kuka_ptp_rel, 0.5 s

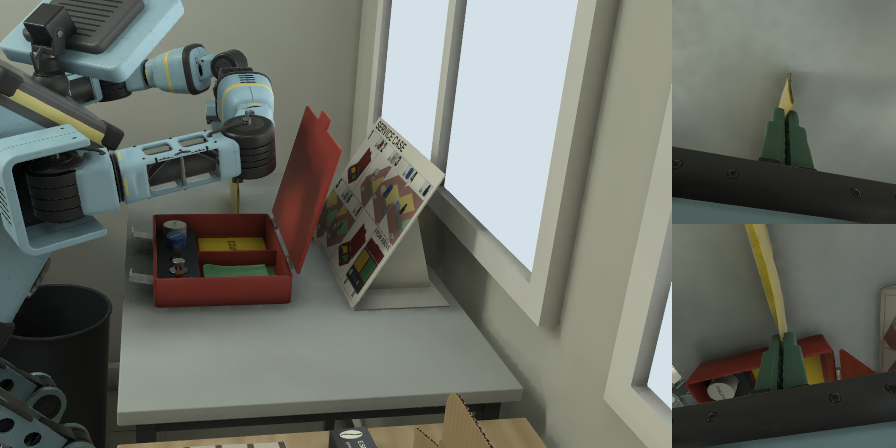R joints 130 13 -84 85 -85 99 5, 530 -24 962, 3 -2 -100, 92 -39 4, 2. L joints 129 27 -82 76 92 -100 -63, 607 161 963, 3 -2 -100, 92 -38 3, 2. Torso joints 335. Base. Camera -306 -1575 1533, 55 76 -36, 83 -56 7

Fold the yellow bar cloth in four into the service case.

R: PTP_REL {A1 0.11, A2 -0.13, A3 -2.37, A4 8.52, A5 -4.78, A6 -1.85, A7 7.77}
R: GRIP(0.0)
L: PTP_REL {A1 -1.36, A2 7.64, A3 -0.76, A4 13.64, A5 -2.18, A6 6.98, A7 5.36}
L: GRIP(0.0)
SET_torso({t1 -0.9})
